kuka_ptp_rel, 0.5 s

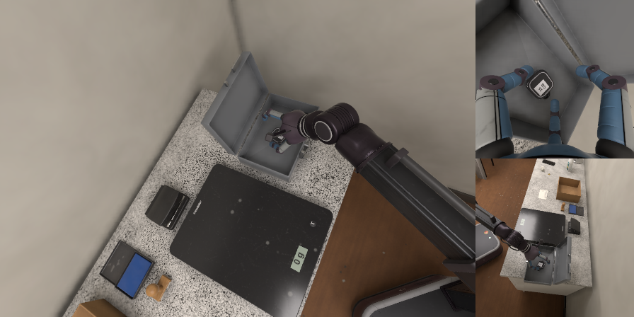R joints 73 160 182 13 -50 40, 362 -887 64, 35 -56 -75, -54 -78 33, 77, tips 0 -47 147, 40 23 147, -41 24 147. Torso joints 668. Camera 468 -533 726, 5 -42 -91, -93 31 -19

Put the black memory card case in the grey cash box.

PTP_REL {A1 2.22, A2 -43.5, A3 -43.9, A4 13.06, A5 11.65, A6 -11.37}
